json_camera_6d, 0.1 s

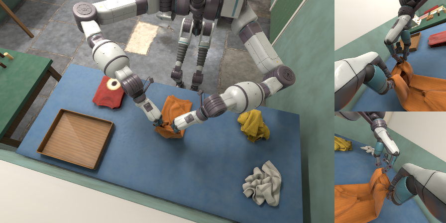R -52 56 929, 15 51 84, 54 67 -51, 0, tips 23 48 152, 24 70 154, 9 55 79. L 57 90 912, -20 43 88, 87 -33 36, 0, tips 23 -48 151, 25 -69 153, 9 -56 79. Base. Camera 1053, -2 -40 -92
{"right": {"position": [-0.052, 0.056, 0.929], "rotation": [0.829, -0.532, 0.173, 0.538, 0.674, -0.506], "gripper": 0.000, "thumb": [0.023, 0.048, 0.152], "index": [0.024, 0.070, 0.154], "middle": [0.009, 0.055, 0.079]}, "left": {"position": [0.057, 0.090, 0.912], "rotation": [-0.444, -0.841, 0.309, 0.874, -0.330, 0.357], "gripper": 0.000, "thumb": [0.023, -0.048, 0.151], "index": [0.025, -0.069, 0.153], "middle": [0.009, -0.056, 0.079]}, "base": [0.000, 0.000, 0.000]}

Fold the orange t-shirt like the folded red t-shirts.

{"right": {"position": [-0.043, 0.029, 0.937], "rotation": [0.825, -0.535, 0.183, 0.545, 0.664, -0.512], "gripper": 0.000, "thumb": [0.024, 0.068, 0.144], "index": [0.027, 0.051, 0.146], "middle": [0.009, 0.055, 0.079]}, "left": {"position": [0.067, 0.063, 0.920], "rotation": [-0.443, -0.838, 0.318, 0.871, -0.318, 0.374], "gripper": 0.000, "thumb": [0.024, -0.065, 0.145], "index": [0.028, -0.052, 0.146], "middle": [0.009, -0.056, 0.079]}, "base": [0.000, 0.000, 0.000]}
